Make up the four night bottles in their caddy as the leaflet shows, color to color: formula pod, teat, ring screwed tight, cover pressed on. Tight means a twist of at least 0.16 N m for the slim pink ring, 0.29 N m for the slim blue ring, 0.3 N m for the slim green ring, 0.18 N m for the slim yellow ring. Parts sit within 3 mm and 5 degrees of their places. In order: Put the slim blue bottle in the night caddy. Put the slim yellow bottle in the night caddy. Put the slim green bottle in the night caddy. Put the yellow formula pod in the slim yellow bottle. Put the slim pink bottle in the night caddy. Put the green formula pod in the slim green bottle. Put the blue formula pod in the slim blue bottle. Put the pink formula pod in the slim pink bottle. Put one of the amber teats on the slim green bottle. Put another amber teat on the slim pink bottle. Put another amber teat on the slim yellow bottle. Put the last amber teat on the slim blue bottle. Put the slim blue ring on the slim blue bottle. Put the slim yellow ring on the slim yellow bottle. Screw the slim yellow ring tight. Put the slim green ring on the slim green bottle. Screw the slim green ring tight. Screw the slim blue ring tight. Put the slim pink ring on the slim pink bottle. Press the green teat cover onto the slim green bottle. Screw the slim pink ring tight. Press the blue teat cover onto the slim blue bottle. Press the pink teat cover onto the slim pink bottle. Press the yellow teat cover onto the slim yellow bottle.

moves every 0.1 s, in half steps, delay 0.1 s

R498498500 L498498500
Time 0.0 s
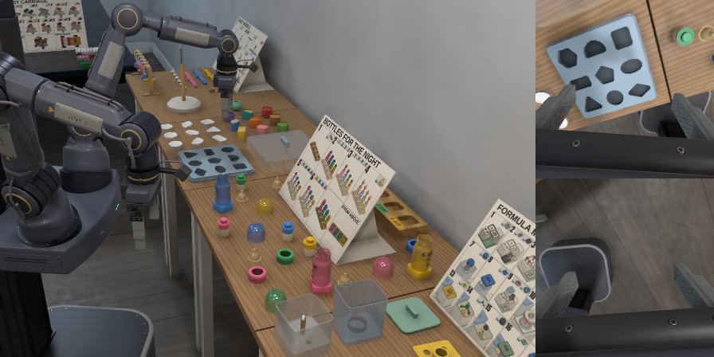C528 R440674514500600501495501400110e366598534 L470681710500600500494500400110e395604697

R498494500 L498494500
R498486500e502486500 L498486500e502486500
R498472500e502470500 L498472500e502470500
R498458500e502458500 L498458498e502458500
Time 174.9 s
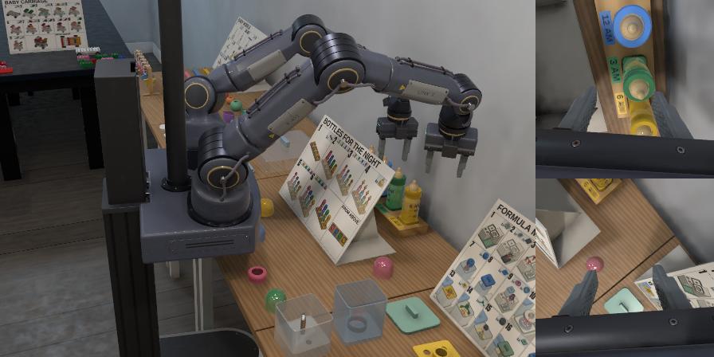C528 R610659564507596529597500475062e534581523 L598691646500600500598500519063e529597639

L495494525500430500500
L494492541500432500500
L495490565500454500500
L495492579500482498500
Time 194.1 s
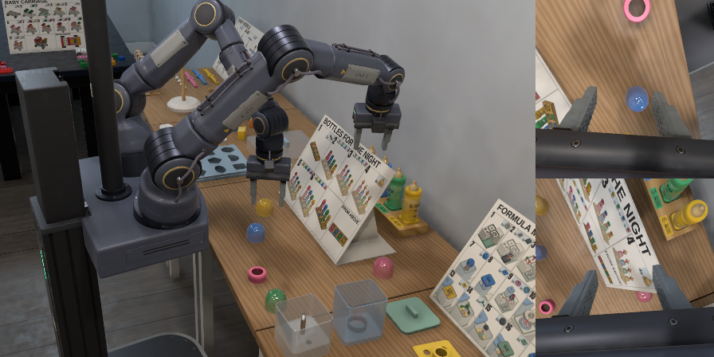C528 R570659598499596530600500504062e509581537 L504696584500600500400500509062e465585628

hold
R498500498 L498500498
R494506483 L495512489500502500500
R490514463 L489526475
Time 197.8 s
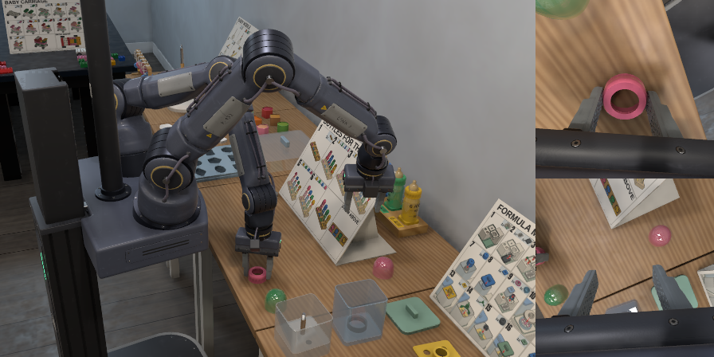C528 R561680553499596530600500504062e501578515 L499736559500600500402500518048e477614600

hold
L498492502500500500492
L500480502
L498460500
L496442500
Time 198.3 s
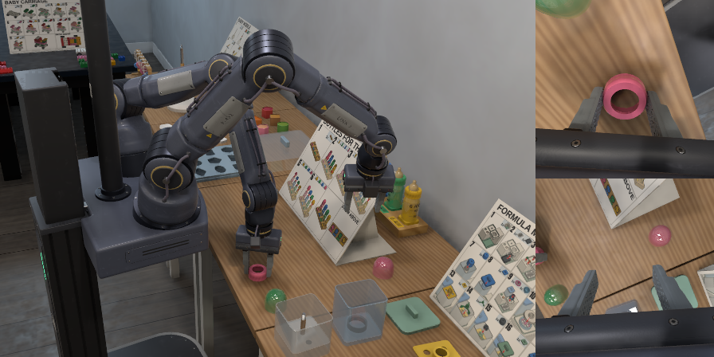C528 R561680553499596530600500504062e501578515 L499734560500600500402500518048e477613601

L498442498
L498454498
L498474498
hold
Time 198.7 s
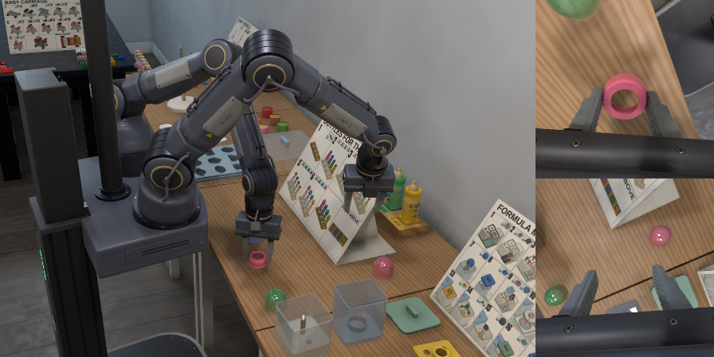C528 R561680553499596530600500504062e501578515 L499723559500600500402500518048e475605603

hold
hold
hold
R477510492496504500500 L498494520
R456526485494506499504 L501490542
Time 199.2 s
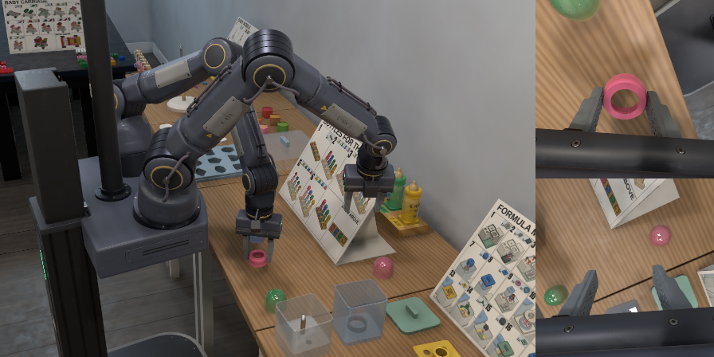C528 R561680553499596529600500503062e501578515 L499723559500600500402500518048e475604604

R433542475490510499500 L503482564
R418556465486514500500 L505476578
R409560462484516502500 L503474586
R409560462484516502500 L502476588
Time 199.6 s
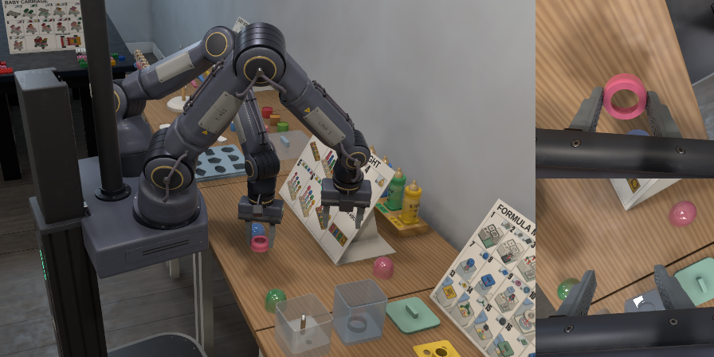C528 R546690547501598521600500495066e497575515 L500719573500600500402500518048e474600613

R413558461486514502500 L499480583
R413560459486514502506 L496482577
R413556463484514502500 L496486559
R410556466484514504500 L498488540
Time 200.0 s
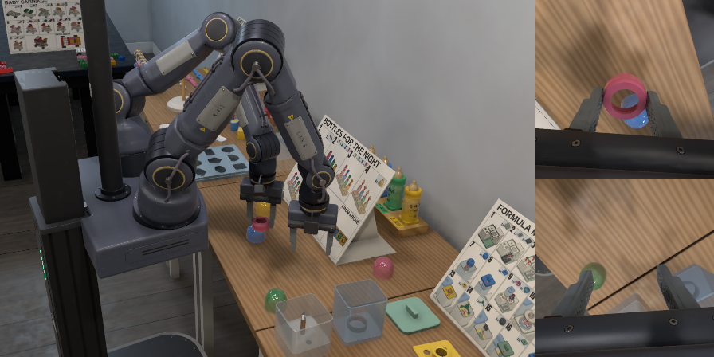C528 R528703539501599511599500484072e497574517 L501715590500600500402500518048e472594626

R414556467486514504500 L498492520
R424558470488512503500
R449548479490508501500
R473536489494504501500
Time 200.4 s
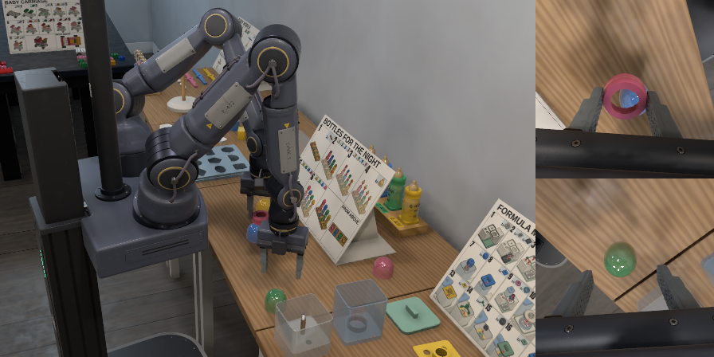C528 R512715533500600502597501475072e505578527 L501714594500600500402500518048e471592631

R489518495498502500500
hold
hold
hold
R500520502
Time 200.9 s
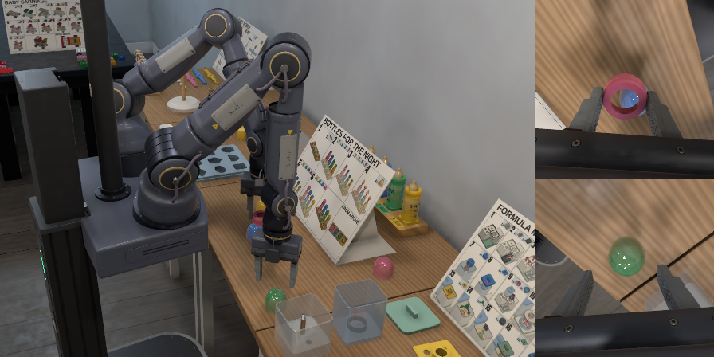C528 R510719532499600500596501473072e510582532 L501714594500600500402500518048e471592630

R502544502
R504560502
R504562502
R502554502
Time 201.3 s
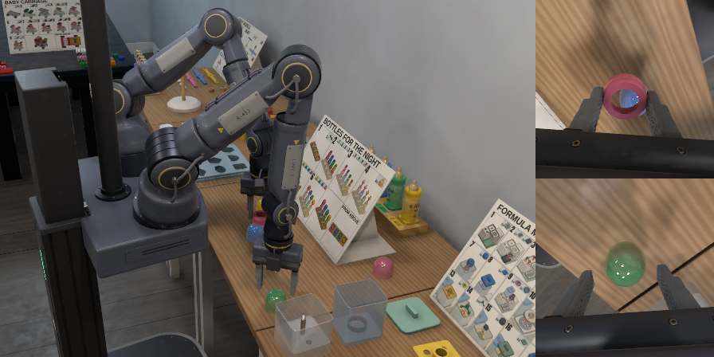C528 R511727532499600500596501473072e518591535 L501714594500600500402500518048e471592630

R500536500
R498518500
R498506500
hold
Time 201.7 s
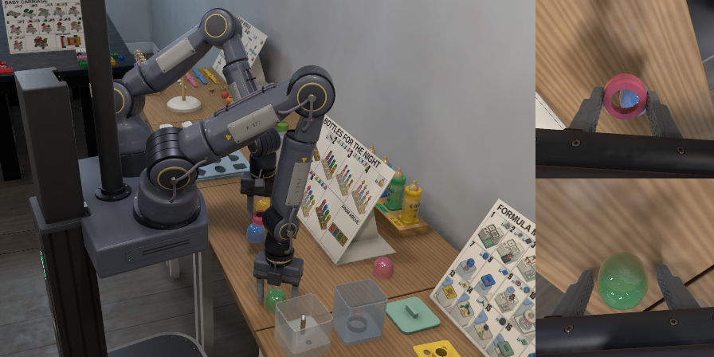C528 R511736532499600500596501473072e524600538 L501714594500600500402500518048e471592630

R498498500500500500475
hold
hold
hold
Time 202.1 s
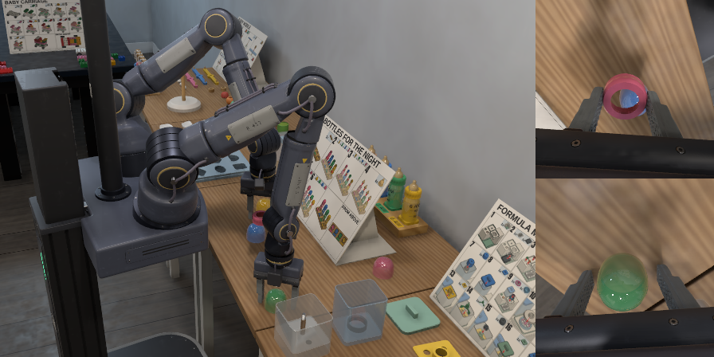C528 R511736532499600500596501473072e524601538 L501714594500600500402500518048e471592630

hold
hold
R496496500
R496490500
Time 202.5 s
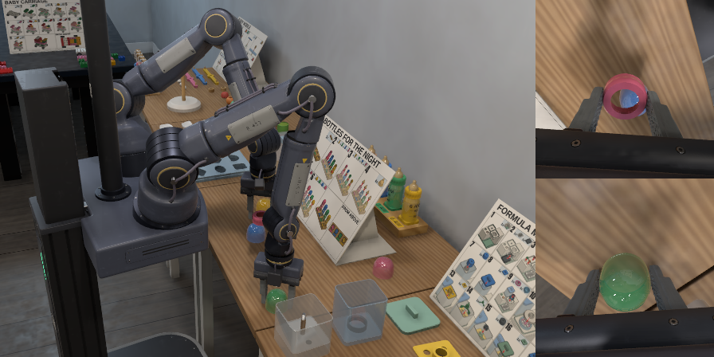C528 R511736532499600500596501473055e524601538 L501714594500600500402500518048e471592630

R498478500
R500458500
R500442498
R498444498
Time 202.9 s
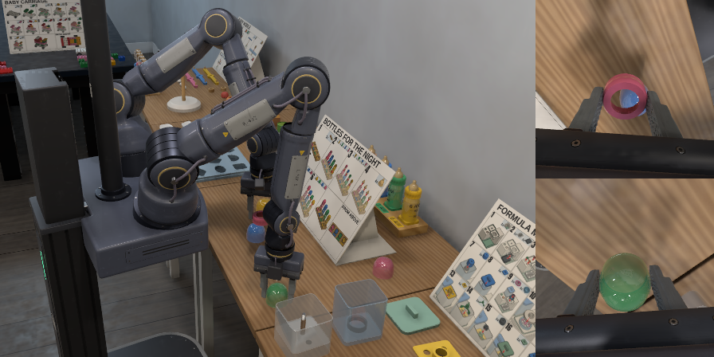C528 R512730532499600500596501473055e521595536 L501714594500600500402500518048e471592630

R498454500
R498474502
hold
hold
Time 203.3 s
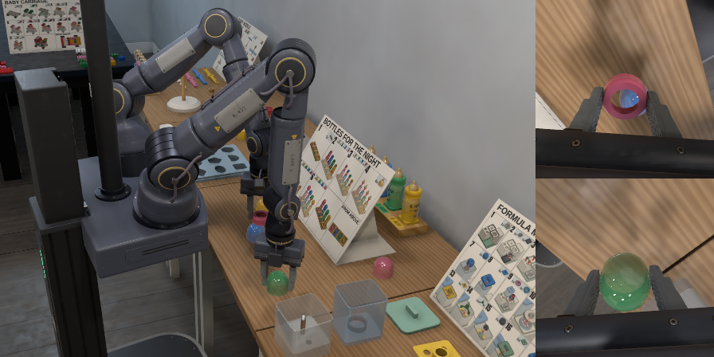C528 R511722532499600500596501473055e513585532 L501714594500600500402500518048e471592630

hold
hold
L500482516
R498498500 L506464534
R498498500 L515454559
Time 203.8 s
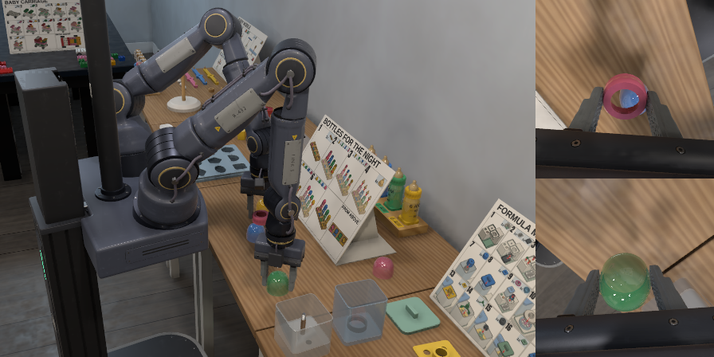C528 R512722531499600500596501473055e513585532 L501712595500600500402500518048e470592632

L523452580
L526458594
L527466600
L527472598
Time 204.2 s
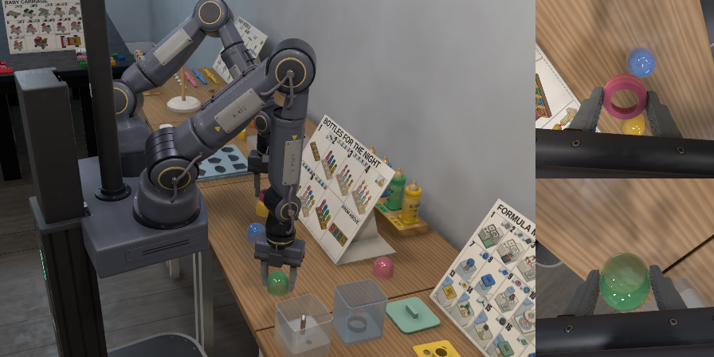C528 R512722531499600500596501473055e513585532 L506703610500600500402500518048e464587645

L529472599
L529474597
L529476595
L529478597
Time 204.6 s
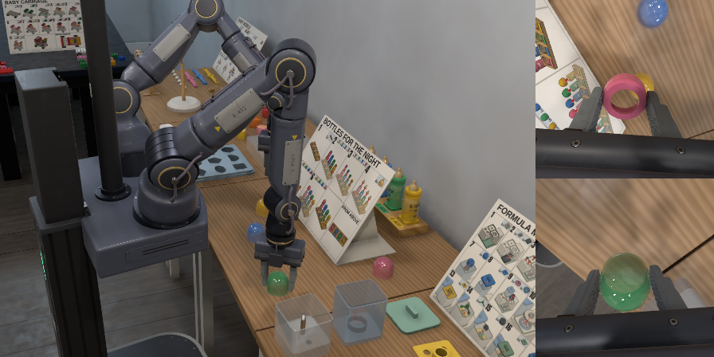C528 R512722531499600500596501473055e513585532 L512697631500600500402500518048e459587658

L530476603
L532474603
L534474605
L531474601
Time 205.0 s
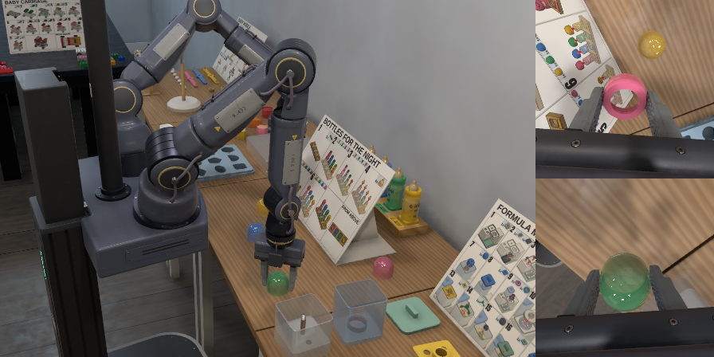C528 R512722531499600500596501473055e513585532 L519692652500600500402500518048e456590667

L527474596
L524474592
L522476592
L526478594
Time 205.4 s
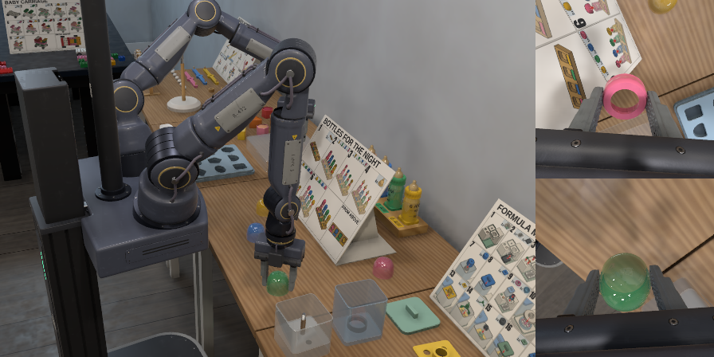C528 R512722531499600500596501473055e513585532 L526687673500600500402500518048e455595673

L531480597
L528484593
L522490586
L511502561
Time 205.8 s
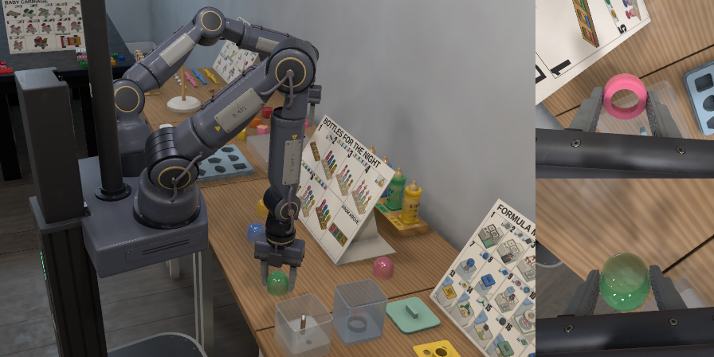C528 R512722532499600500596501473055e513585532 L532683693499600499402500518048e458604677

L504512536
L500508516
L498502504
hold
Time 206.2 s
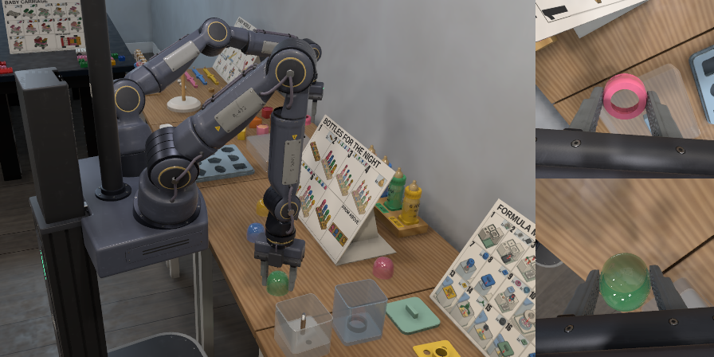C528 R512722532499600500596501473055e513585532 L534685703500600500402500518048e461610679

hold
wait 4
B503499500
B514497501
B528494502
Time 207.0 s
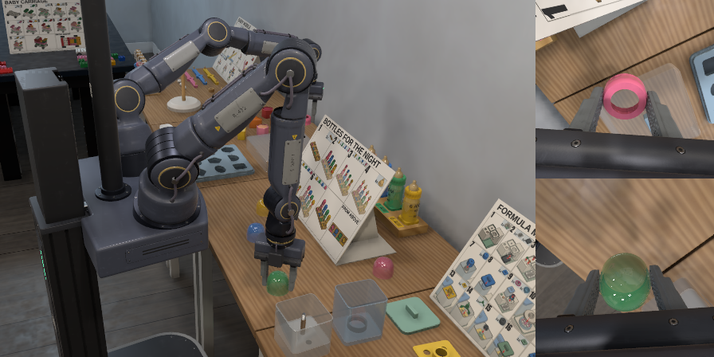C528 R512722532499600500596501473055e513585532 L535684703500600500402500518048e461610679

B542492502
L504504500 B550490503
B555489503
B554488503
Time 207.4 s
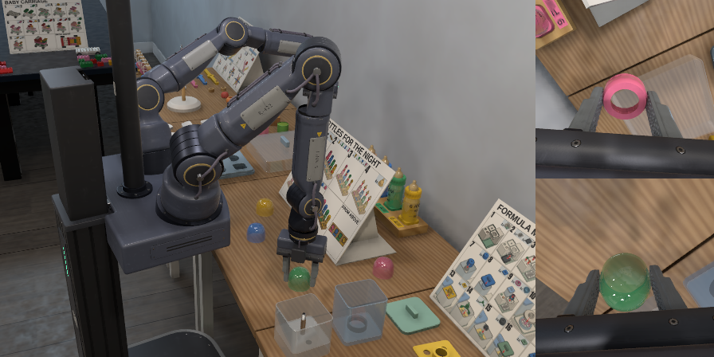C528 R528722537499600500597501474055e529585538 L550685708500600500402500517048e477611684

B549490503
B540492503
B528494502
B512497501
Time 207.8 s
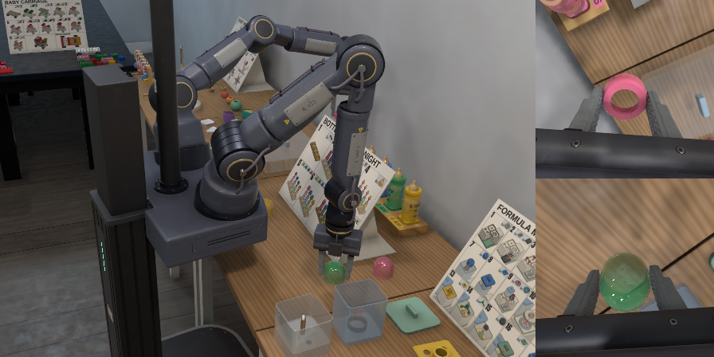C528 R549722544499600500597501475055e550585545 L569685716500600500401500516048e496610691

hold
hold
hold
hold
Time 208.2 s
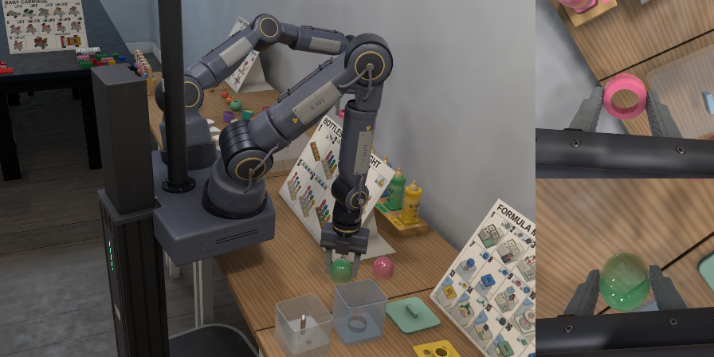C528 R551722545500600500597500475055e553585546 L571684716500600500401500516048e498610691

hold
hold
hold
R498476498 L499500494500484500500
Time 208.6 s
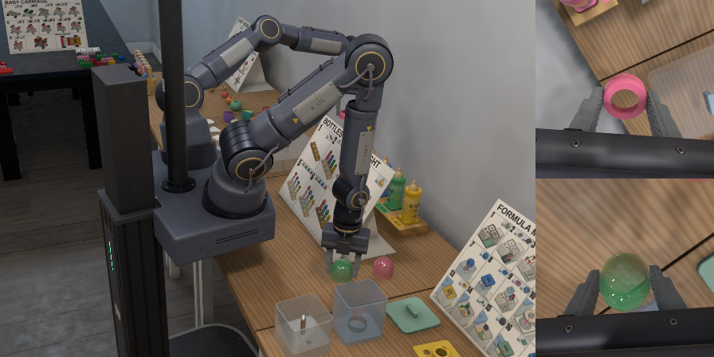C528 R552722545499600500597501475055e553585546 L571685717500600500401500516048e499610691

R500448500 L503502490500466500500
R500418502 L506502483500448500500
R500398502 L508502479500434500500
R503390506 L508504479500428500500
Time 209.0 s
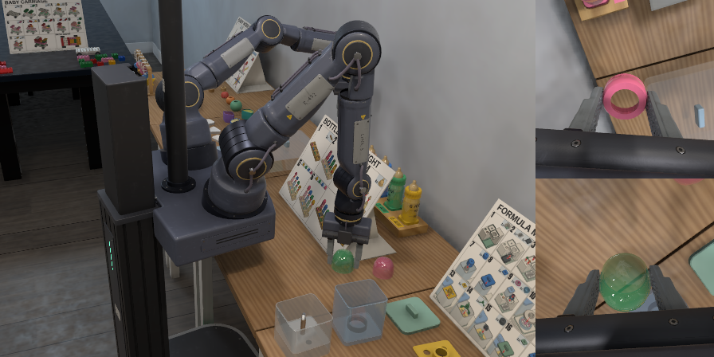C528 R552712545500600500597500475055e543576541 L573685715500600500400500494048e500610690

R503388512 L510506479500426500500
R510390519 L512506479500426500500
R517398526 L510504481500426500500
R528404539 L510502481502426498500
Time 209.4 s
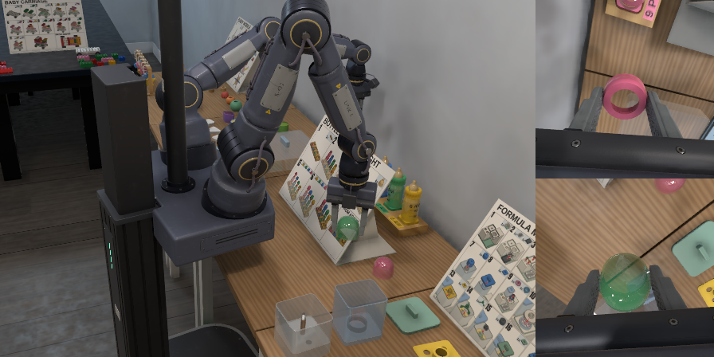C528 R553689548500600500597500475055e516563531 L575687710499600500418499443048e502610687

R538412554 L510504479500424498500
R551434575 L510504479500426500500
R560460588 L510504481500428500500
R567470595 L510504477500426500500
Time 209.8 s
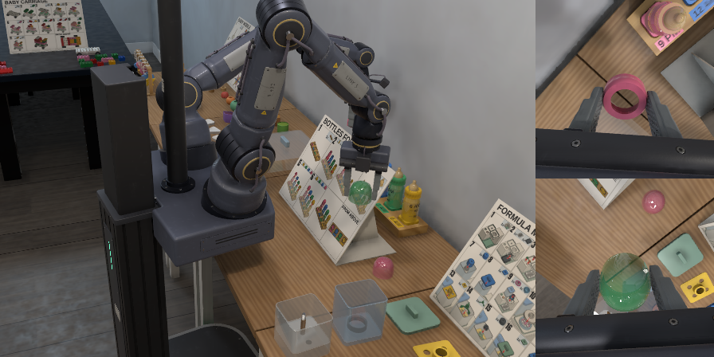C528 R561671558500600500597500475055e509562529 L577687706500600500459500409048e505609683

R566470591 L507506475500426500500
R562468592 L509504475500424500500
R556472588 L510504479500426500500
R558474590 L510504479500424500500
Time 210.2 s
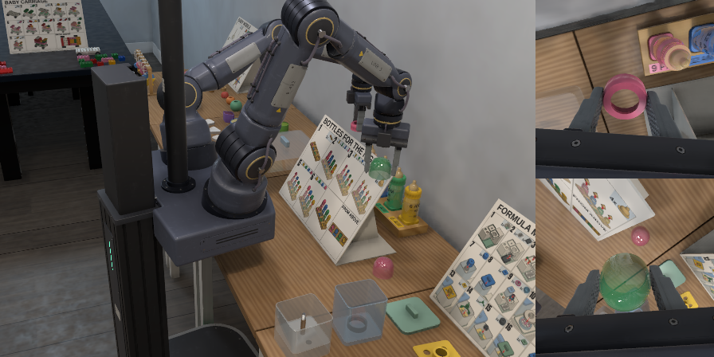C528 R576665578499600500597501475055e522564539 L580689701500600500513500401048e507609679

R558476588 L510502479500426500500
R560478584 L510502479500426500500
R560486584 L508504479500426500500
R557510582 L508506479500426498500
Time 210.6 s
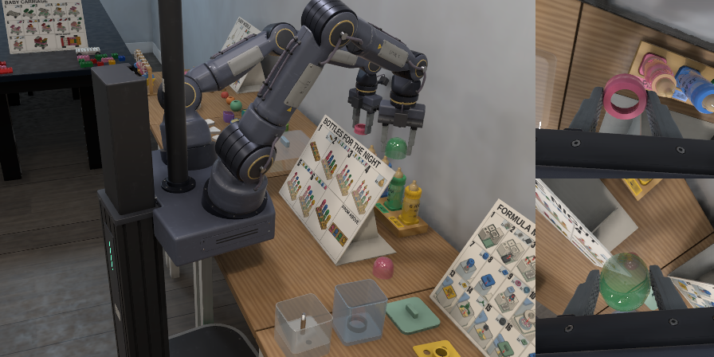C528 R589660597499600500597501475055e533569552 L582690697500600500563500422048e510610674

R551538575 L510504479500424498500
R536564550 L510504479500424500500
R521576528 L510504477500426500500
R507566509 L508506477500426500500
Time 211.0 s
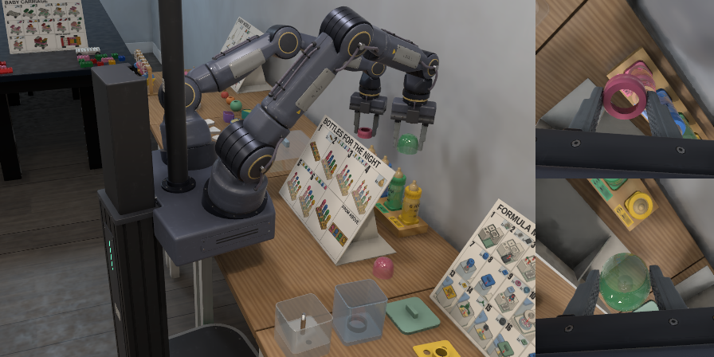C528 R599667612499600500597501475055e544578565 L585691693500600500594500466048e512610670

R498548500 L508504479500426500500
R496524498 L510502479500424500500
L510502479500424500500
L508502481500428500500
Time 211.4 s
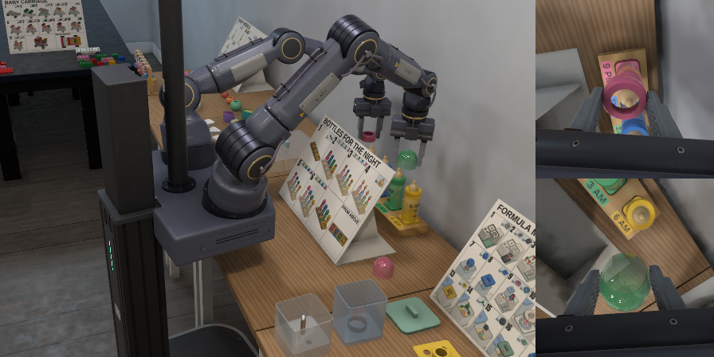C528 R600677613499600500597501475055e547582568 L587693688500600500598500520048e515612666

L506502481500436498500
L504504485500450498500
L503502490500464500500
L501500494500482500500
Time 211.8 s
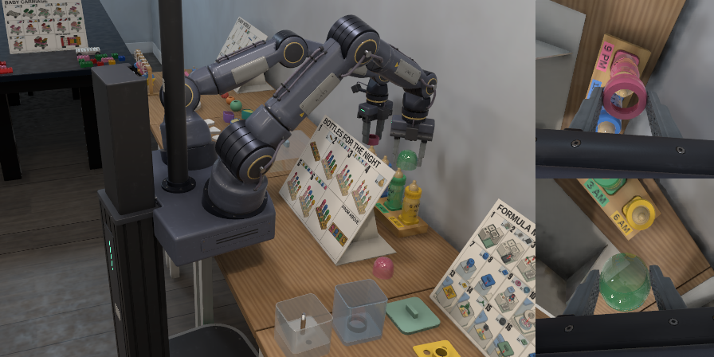C528 R600677613499600500597501475055e547582568 L589693684500600500579500562048e516613663

hold
L496498500
L496498500500500500500
hold
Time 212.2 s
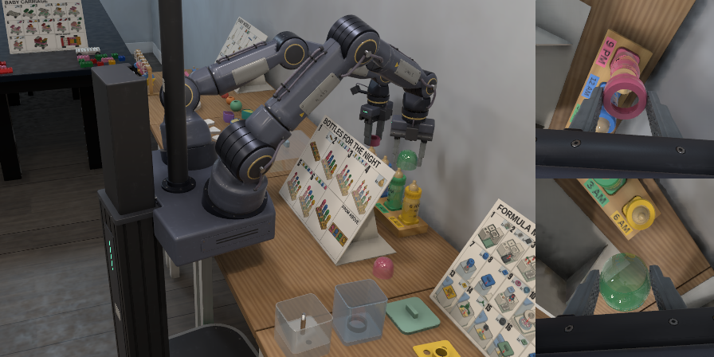C528 R600677613499600500597501475055e547582568 L590694684500600500574500568048e517614662

hold
R498500498
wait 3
L498516498
L500536498
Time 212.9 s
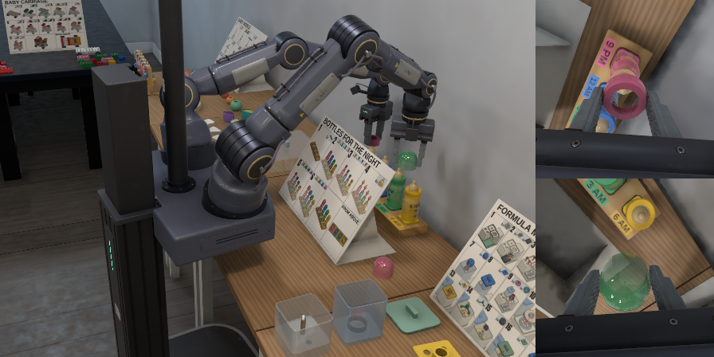C528 R600678613499600500597501475055e547582568 L590694684500600500574500568048e517614662

L498546500
L498542502
L498538500
L498534498
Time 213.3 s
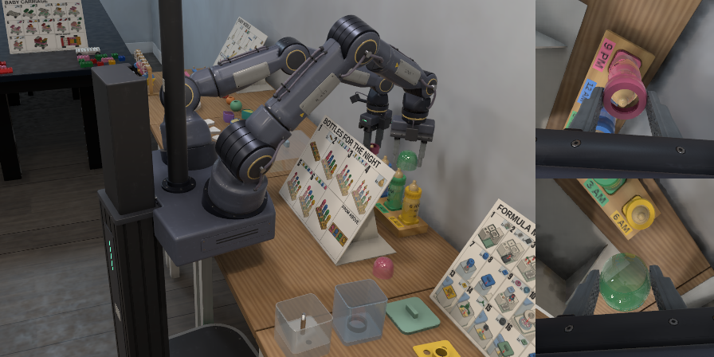C528 R601678613499600500597501475055e547582568 L590702684500600500574500568048e518619662

L498526498
L498526500
hold
hold
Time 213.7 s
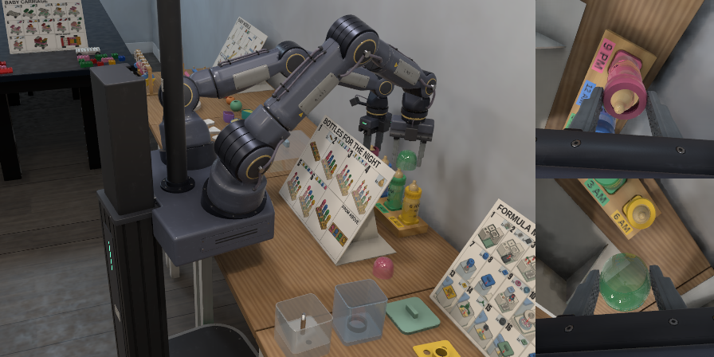C528 R600678613499600500597501475055e548582568 L590704684500600499574501568048e519621663

L498516498
L498508498
L498498498
L498490498
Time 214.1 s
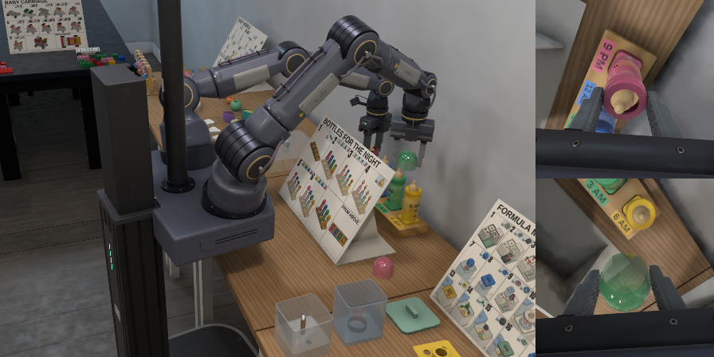C528 R600678613499600500597501475055e548582568 L590704684499600499574501568048e519621663

L496488498
hold
hold
hold
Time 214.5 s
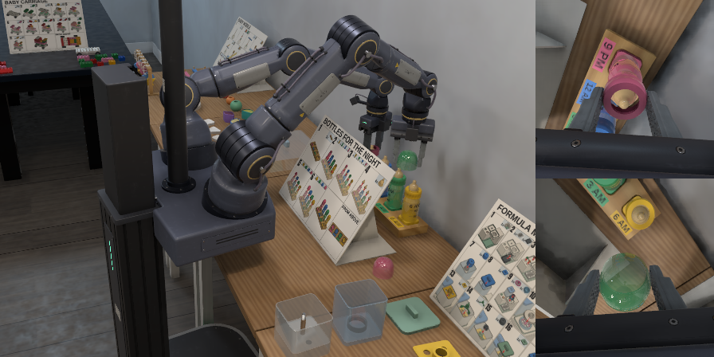C528 R601678613499600500597501475055e547582568 L590702683500600500574500568048e518619662

L498498500
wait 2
L496500498
L496504500
L496508500
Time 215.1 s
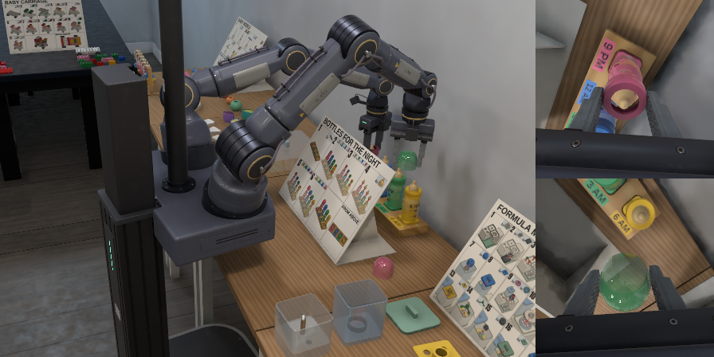C528 R600678613499600500597501475055e547582568 L590703683500600500574500568048e518619662

L496510500
L498510500
L498508500
hold
